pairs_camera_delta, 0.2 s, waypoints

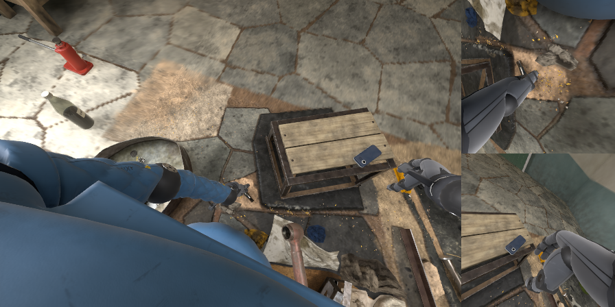R 476 73 522, 0 36 93, 76 -61 23, 50, tips 17 13 124, 27 80 125, 6 80 124, -13 41 66. L -13 139 896, -36 -38 85, -74 -44 -51, 30, tips 58 -103 74, 33 -143 97, 6 -156 98, -22 -144 97. Camera 964, 0 -36 -93

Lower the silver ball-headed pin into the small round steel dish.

R: position x=+0 y=+0 z=+0 grip=+1 thumb thumb_x=+0 thumb_y=+0 thumb_z=+0 index index_x=+0 index_y=+0 index_z=+0 middle middle_x=+0 middle_y=-1 middle_z=+0 ring ring_x=+0 ring_y=+0 ring_z=+0 | L: position x=-7 y=+3 z=-3 rotation rx=+1.0 ry=-1.8 rz=-0.4 grip=-1 thumb thumb_x=+0 thumb_y=+0 thumb_z=+1 index index_x=+0 index_y=+1 index_z=-2 middle middle_x=+0 middle_y=+1 middle_z=+2 ring ring_x=+0 ring_y=+0 ring_z=+0
